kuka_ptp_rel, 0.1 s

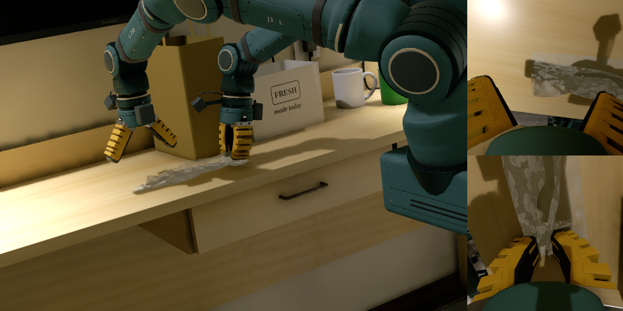R joints -41 88 -42 45 40 61 105, 652 184 28, 1 20 -98, 100 -4 0, 18. L joints 24 55 13 61 -34 63 0, 668 384 73, 0 0 -100, 2 -100 0, 87. Torso joints 22. Camera -754 952 444, 85 -46 -26, -50 -85 -14

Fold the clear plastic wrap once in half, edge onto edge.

R: PTP_REL {A1 0.05, A2 0.01, A3 0.01, A4 -0.03, A5 0.01, A6 0.02, A7 -0.02}
R: GRIP(16.0)
L: PTP_REL {A1 -0.74, A2 0.74, A3 0.07, A4 -0.56, A5 -0.24, A6 0.11, A7 2.03}
L: GRIP(87.2)
